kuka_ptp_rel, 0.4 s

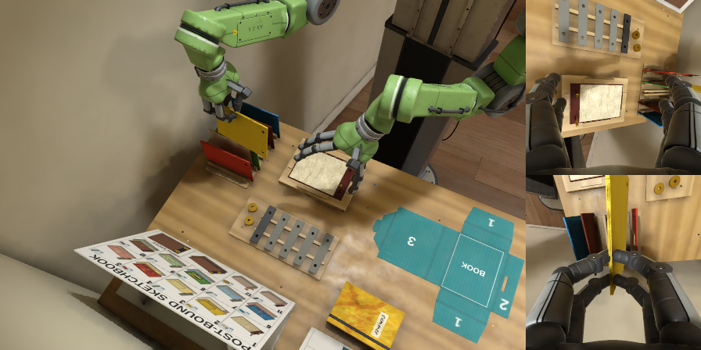R joints 7 -26 95 47 104 165 90, 452 -245 236, -6 0 -100, 99 13 -6, 0, tips 18 -7 145, 18 6 144, -18 5 144, -18 -7 145. L joints -25 -30 36 117 149 114 -81, 404 18 178, 40 -31 -86, 25 -87 42, 126, tips 18 74 147, 18 -74 147, -18 -74 147, -18 74 147. Torso joints 812. Base. Camera 779 252 1014, -28 -36 -89, -66 75 -9

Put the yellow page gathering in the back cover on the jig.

R: PTP_REL {A1 -2.91, A2 3.01, A3 0.47, A4 -4.65, A5 0.09, A6 0.03, A7 4.63}
R: GRIP(0.2)
R: SET_index({index_x 0.0, index_y 0.2, index_z 1.4})
R: SET_middle({middle_x 0.0, middle_y 0.9, middle_z 1.4})
R: SET_ring({ring_x 0.0, ring_y 0.1, ring_z -1.2})
L: PTP_REL {A1 -2.84, A2 -2.83, A3 -9.29, A4 6.48, A5 7.92, A6 -23.49, A7 19.60}
